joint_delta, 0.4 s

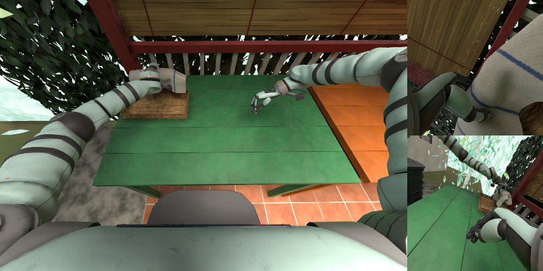R joints 96 52 -133 65 -147 -76 -71, 500 -229 143, -36 22 -91, 27 95 13, 0, tips 12 52 98, 17 33 102, 4 34 100. L joints 60 37 -55 67 13 -59 81, 725 244 167, 51 29 -81, -85 1 -53, 54, tips 14 -8 105, 18 -76 106, 3 -74 105. Torso joints 295. Base. Head 0 55. Camera 105 0 607, 51 0 -86, 0 -100 0

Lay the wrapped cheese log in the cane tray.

R500500500501500501499500t505515489i498486491m500497498 L500501501503500498500485t501465491i500518499m501515498 B505517500 E500500
